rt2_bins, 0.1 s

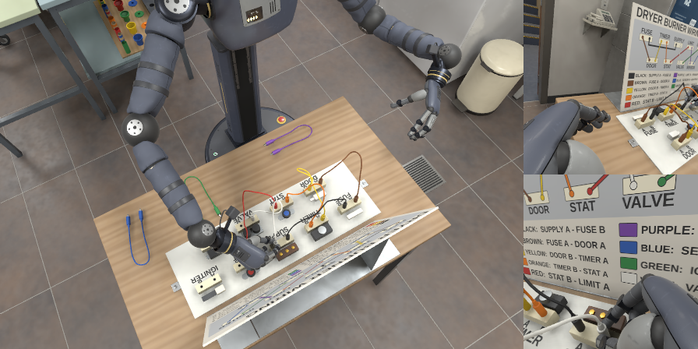R 645 -280 45, -8 72 -69, 100 9 -3, 1, tips 15 34 124, 18 55 126, 7 45 63, -10 43 56, -22 41 51. L 539 236 139, -16 -79 -59, -96 25 -9, 96, tips 15 12 123, 21 -106 124, 4 -106 125, -13 -107 122, -28 -104 102. Camera 941 -442 1131, -42 20 -89, 51 86 -4

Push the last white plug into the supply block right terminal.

0 128 128 128 128 128 128 255 128 126 129 128 129 129 128 129 127 128 128 128 128 128 128 128 128 128 128 128 128 0 128 128 128 128 128 128 128 128 128 128 128 128 128 128 128
